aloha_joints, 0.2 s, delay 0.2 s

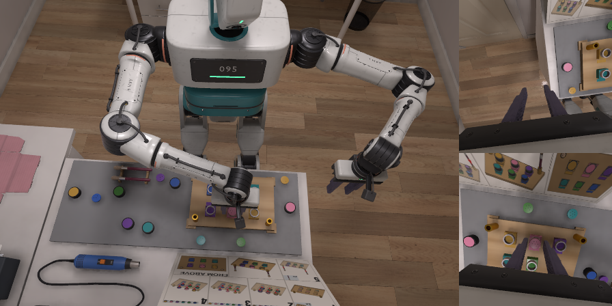R joints 96 6 -102 81 98 -79 77, 463 22 61, 0 0 -100, -7 -100 0, 41. L joints 86 70 -77 110 92 -99 36, 415 350 131, 0 0 -100, -6 -100 0, 45. Torso joints 301. Base. Camera 706 -35 989, -43 5 -90, 2 100 5
[1.494, 1.216, -1.337, 1.914, 1.603, -1.733, 0.636, 0.35, 1.670, 0.110, -1.785, 1.414, 1.702, -1.385, 1.352, 0.32, 0.301, 0.000, 0.000, 0.000]

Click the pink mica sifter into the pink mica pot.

[1.494, 1.216, -1.336, 1.914, 1.603, -1.733, 0.636, 0.35, 1.676, 0.111, -1.780, 1.415, 1.707, -1.392, 1.352, 0.33, 0.301, 0.000, 0.000, 0.000]
